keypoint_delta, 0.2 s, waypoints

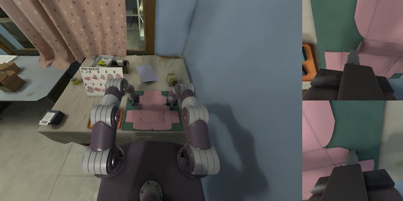R 195 858 524, 6 100 0, 100 -6 0, 0. L -139 810 527, 14 99 0, 99 -14 -1, 0. Base. Head 0 54. Camera 1621, 0 81 58, 100 0 0

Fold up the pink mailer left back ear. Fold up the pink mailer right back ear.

R498503499499500500499500500 L519499501512497498512499498 B500500500 E500499
